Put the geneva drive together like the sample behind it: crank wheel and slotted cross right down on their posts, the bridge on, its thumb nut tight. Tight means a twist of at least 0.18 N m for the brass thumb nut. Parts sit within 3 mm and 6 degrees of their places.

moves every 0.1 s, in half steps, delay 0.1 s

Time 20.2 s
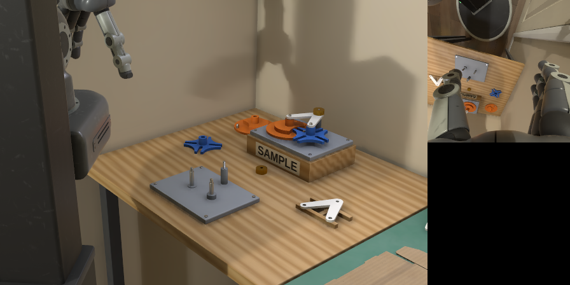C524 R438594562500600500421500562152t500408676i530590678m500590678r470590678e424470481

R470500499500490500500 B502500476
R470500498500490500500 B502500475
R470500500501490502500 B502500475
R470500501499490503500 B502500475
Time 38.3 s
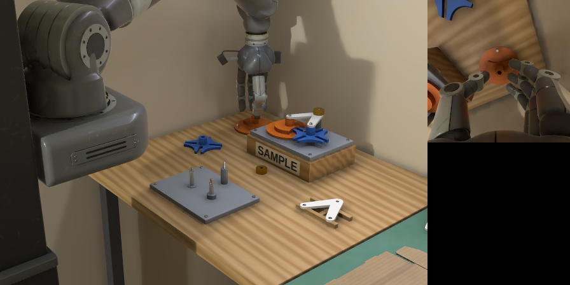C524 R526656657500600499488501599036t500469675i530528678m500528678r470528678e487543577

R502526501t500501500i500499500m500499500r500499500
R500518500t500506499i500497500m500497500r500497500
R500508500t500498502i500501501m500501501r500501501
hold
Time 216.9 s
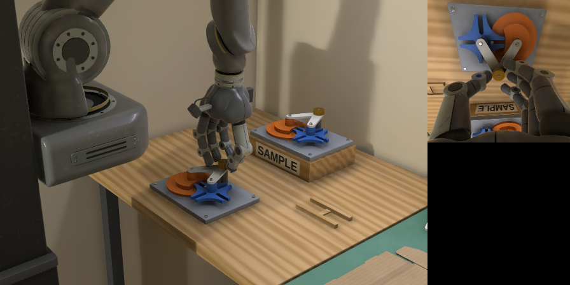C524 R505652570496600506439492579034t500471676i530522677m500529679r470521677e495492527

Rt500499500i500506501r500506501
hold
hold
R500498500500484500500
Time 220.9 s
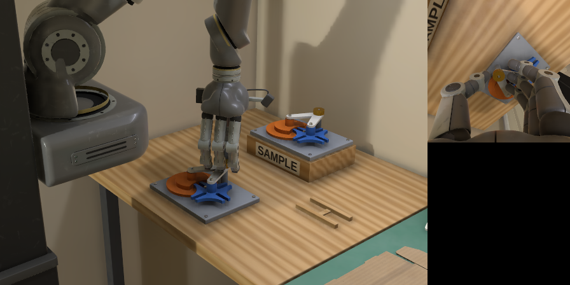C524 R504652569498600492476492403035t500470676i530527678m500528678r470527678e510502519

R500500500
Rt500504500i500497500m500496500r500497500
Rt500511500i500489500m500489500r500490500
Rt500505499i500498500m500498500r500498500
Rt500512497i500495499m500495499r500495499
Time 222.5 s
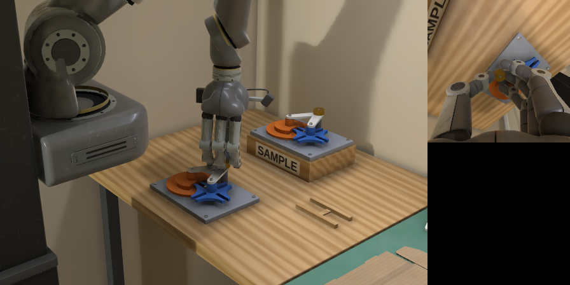C524 R505652570498600492475492403021t500480675i530511675m500524678r470511675e510502519

R499500494500516500500
R499500494500526500500
R499500494500534500500
R497500495500536500500t500517493i500498500m500483495r500498500
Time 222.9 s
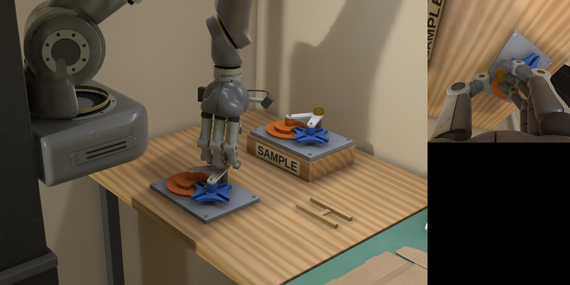C524 R505652570497600493461492408020t500480675i530511675m500524678r470511675e509502519

R495500496500538500500
R497500495500538500500
R497500495500538500500t500515494i500501500r500500501
R497500495500538500500t500514494m500484495r500501500
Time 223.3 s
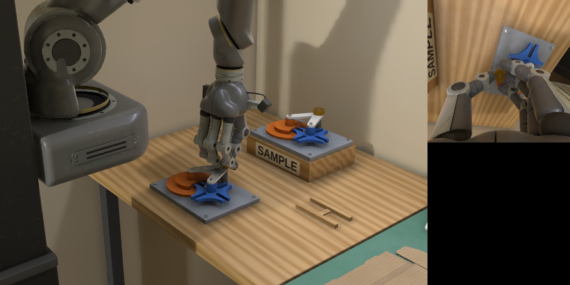C524 R505652570495600494434492425020t500480675i530509675m500524678r470509675e508501519

R497498495500538500500t500514495m500485496
R497498495499538502500t500513495r500501500
R497500495499538502500
R497500498500538500500i500501501
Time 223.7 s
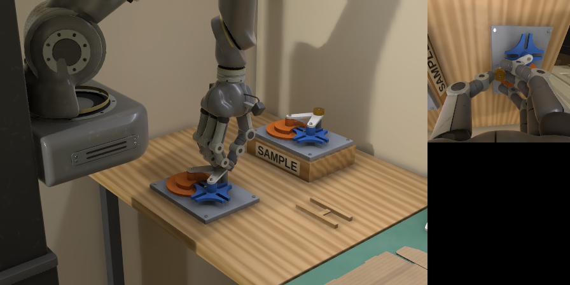C524 R505652570493600495418492443020t500480675i530511675m500524679r470510675e508500519

R497500498500538500500t500513495r500501501
R498500496500538500500t500512495
R498500493500538500500r500501500
R498500493500538500500
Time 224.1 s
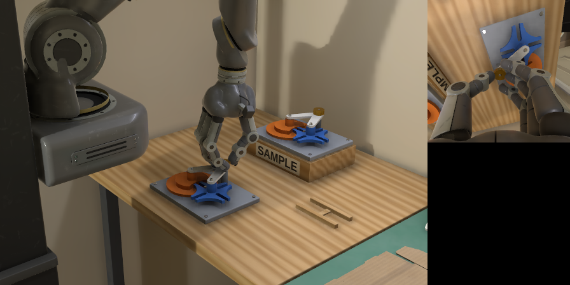C524 R505652570493600498405492468020t500480675i530512676m500524679r470511676e506499520

R498500493499538502500t500511496i500501500m500486496r500501500
R497500495499538502500
R497500495500538500500
R495502496500538500500
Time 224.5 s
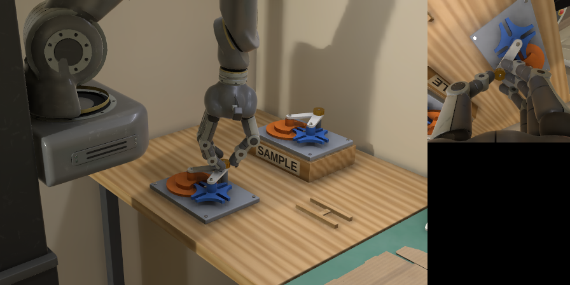C524 R505652570492600500400492496020t500480676i530512676m500523679r470512676e505498520

R495502496500538500500
R496502499500538500500
R496502499499538502500
R495502496499538502500
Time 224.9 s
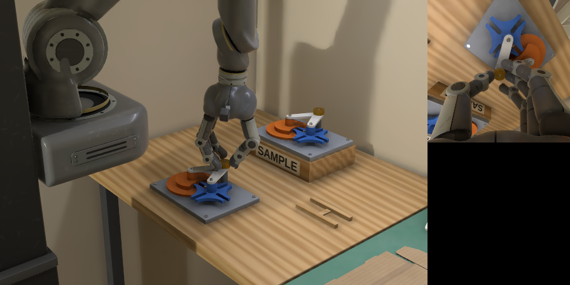C524 R505652570493600502403492524020t500479676i530513676m500523679r470512676e502496522

R494500495500538500500
R492500497500538500500
R493500499500538500500
R494502501500538500500
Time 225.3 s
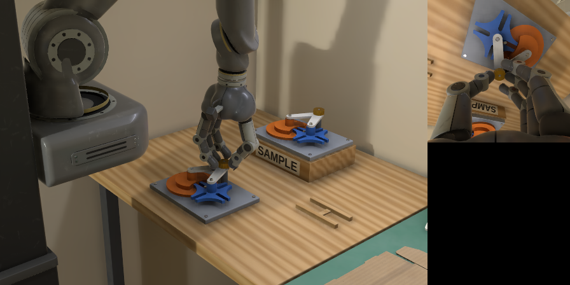C524 R505652569494600505416492554020t500479676i530513676m500523679r470512676e499494524

R494502501499536502500
R494500501500530500500
R496500502500522500500
hold
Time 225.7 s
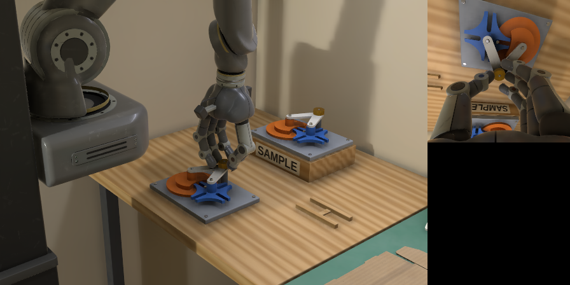C524 R505652569495600506429492570021t500479676i530513676m500523679r470512676e497493525

R494502501500504500500
hold
R494500501
hold
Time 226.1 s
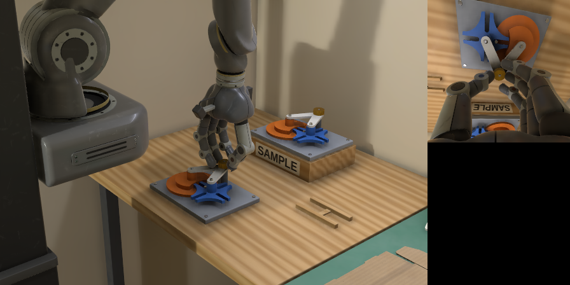C524 R505652569495600506431493572021t500479676i530513676m500523679r470512676e497493526

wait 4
R494500501502504501500
R494500501502506501500i500499500m500486495
R494500501499510502500
R493500502499514502500
R493502502500512500500
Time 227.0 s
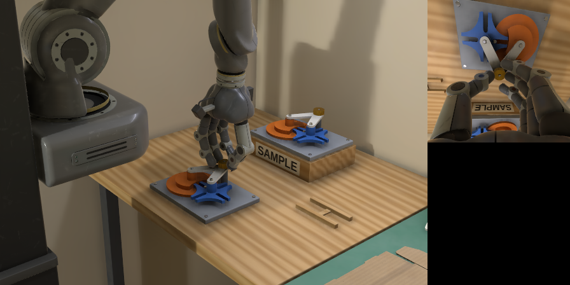C524 R505652569495600506435492576020t500479676i530512676m500523679r470512676e496493526

R494500501500508500500
hold
hold
hold
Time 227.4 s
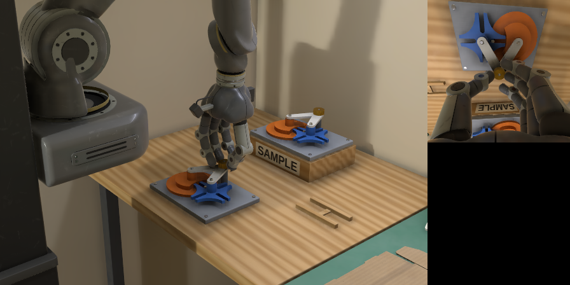C524 R505652570496600506439492578020t500479676i530512676m500522678r470512676e496493526

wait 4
R493502499
R493502499500504500500
R491502498
R491502498499504502500
R491502498499506502500
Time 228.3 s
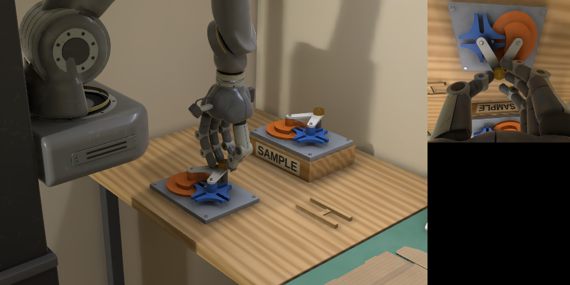C524 R505652569496600507440492580020t500479676i530512676m500522678r470512676e495492527

R490502497
R490502497500504500500
hold
R490502497
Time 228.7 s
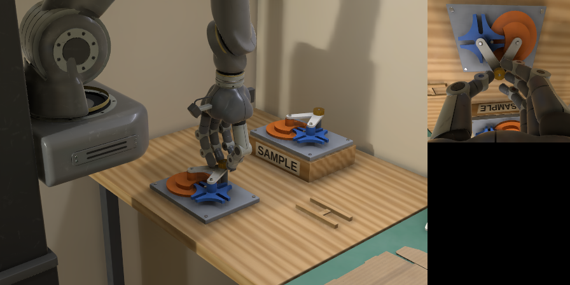C524 R505652569496600507442492581020t500479676i530512676m500522678r470512676e495492527

R490502497499502502500
hold
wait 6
R493500499t500507498m500492498
R493498502t500501500m500499500
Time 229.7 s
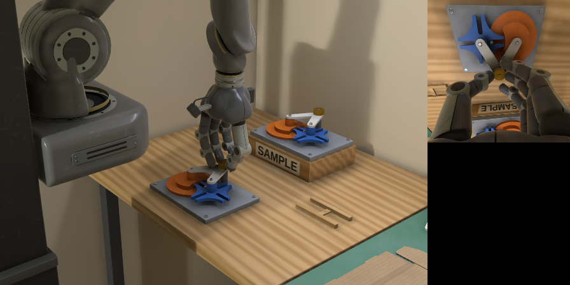C524 R505652569496600507443492582021t500478676i530512676m500523678r470512676e495492527

Rt500499500i500501500m500501500r500501500
Rt500498500i500503500m500503500r500503500
Rt500498499i500505500m500504500r500505500
Rt500494499i500511501m500507500r500510501
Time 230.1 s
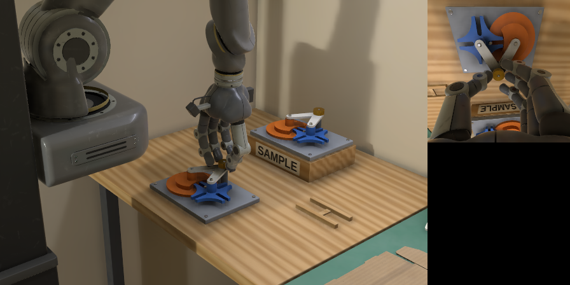C524 R504651569496600506443493582027t500474677i530514676m500525679r470514676e494492527

Rt500494499i500511502m500504500r500511502
Rt500494501i500514503m500505501r500513503
Rt500481505i500529506m500518504r500529506
Rt500459506i500561501m500538504r500561501
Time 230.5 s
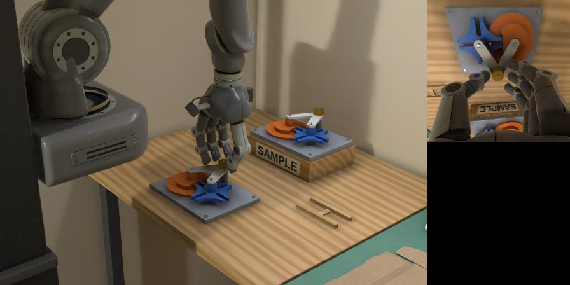C524 R504651570496600506443492582039t500469677i530528678m500531679r470527678e494492527

Rt500446500i500576489m500552499r500577489
Rt500455496i500566480r500567480
Rt500474495i500543478m500526495r500543478
Rt500486496r500521485
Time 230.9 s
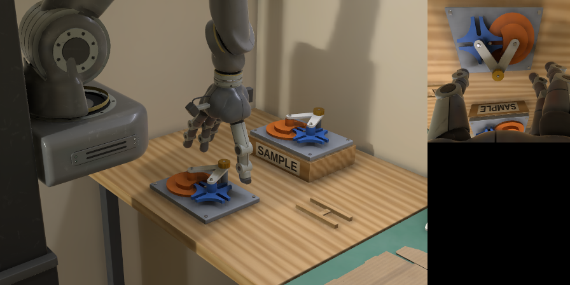C524 R504651570496600506443492582142t500417679i530609669m500582681r470610669e495492527

Rt500491496i500511491r500507494
Rt500495498m500502499r500505496
Rt500507499m500492500r500506495
R500498500500498500500t500512500m500488500
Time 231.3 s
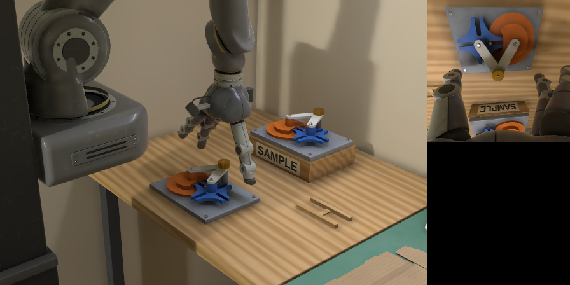C524 R504651570496600506443492582152t500409677i530624657m500588679r470622659e495492527

R500498500500496500500m500489499
R501500498500494500500t500509499m500491499
Rt500507499m500490499
R500500500502496501500t500507499m500489500
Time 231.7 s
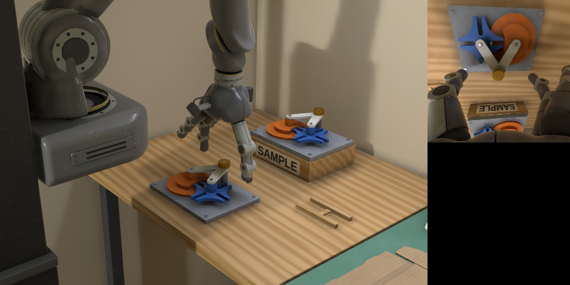C524 R504651569496600506440492580130t500421676i530624657m500575678r470624658e495492527

R499500502500494500500t500507499m500488500
R500500500500496500500t500507500m500488500
R500500500500496500500t500508500m500488500
R500500500500496500500t500508500m500488500
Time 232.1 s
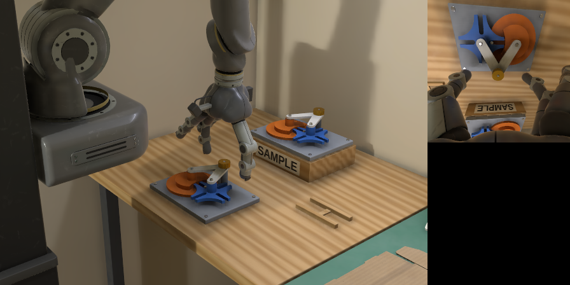C524 R504651570495600506438492578107t500429676i530624657m500560678r470624658e495492526

R500500500500496500500t500509500m500488500
R500500500500496500500t500509500m500488500
R500500500500496500500t500509500m500488500
R500500500500496500500t500510500m500488500
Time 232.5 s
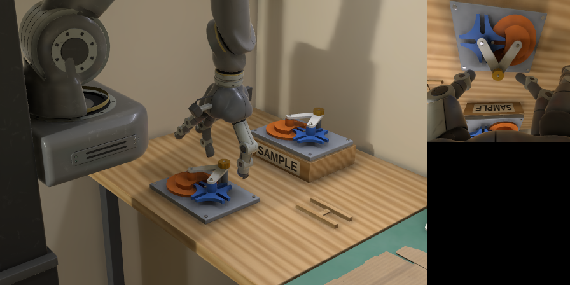C524 R504651570495600506435492575081t500440676i530624657m500544678r470624658e496493526

R500500500500496500500t500510500m500488500
R500500500500496500500t500510500m500488500
R500500500500494500500t500511500m500495500
R500500500500494500500t500512500m500495500
